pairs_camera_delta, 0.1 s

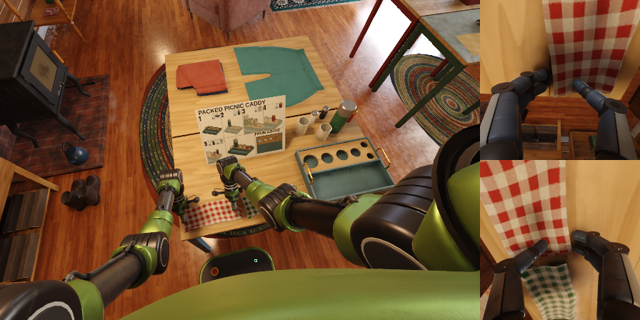R -35 189 1049, 0 46 89, -19 -87 45, 38, tips 0 -28 145, 12 28 146, -12 28 147. L -251 238 1023, 0 47 88, 18 87 -46, 39, tips 0 28 145, 12 -28 147, -12 -28 147. Base. Camera 1814, 0 -46 -89

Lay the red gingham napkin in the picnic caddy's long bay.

R: position x=+2 y=+2 z=+2 rotation rx=+0.3 ry=+0.1 rz=+0.0 grip=+1 thumb thumb_x=+0 thumb_y=+0 thumb_z=+1 index index_x=+0 index_y=-2 index_z=+0 middle middle_x=+0 middle_y=-2 middle_z=+0 | L: position x=+0 y=+2 z=+2 rotation rx=+0.1 ry=+0.0 rz=+0.0 grip=-1 thumb thumb_x=+0 thumb_y=+0 thumb_z=+1 index index_x=+0 index_y=+2 index_z=+0 middle middle_x=+0 middle_y=+3 middle_z=+0 | base forward=+0 left=+0 turn_left=+0.0
